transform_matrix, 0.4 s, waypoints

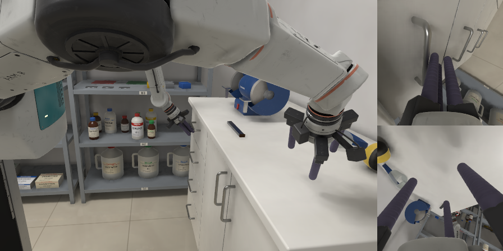R 786 -194 259, 34 44 -83, -36 -76 -54, 95. L 609 540 40, 67 -1 -75, -68 -42 -60, 15. Camera 385 -692 522, 16 93 -34, 99 -15 5
right matrix: 0.872 -0.356 0.335 0.786 -0.479 -0.760 0.439 -0.194 0.099 -0.544 -0.833 0.259; gripper: 0.095
left matrix: 0.307 -0.679 0.667 0.609 -0.909 -0.417 -0.007 0.540 0.283 -0.604 -0.745 0.040; gripper: 0.015

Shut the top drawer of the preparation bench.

right matrix: 0.872 -0.356 0.335 0.785 -0.479 -0.759 0.441 -0.195 0.097 -0.546 -0.832 0.259
left matrix: 0.306 -0.680 0.666 0.593 -0.910 -0.415 -0.005 0.539 0.280 -0.605 -0.745 0.050; gripper: 0.016
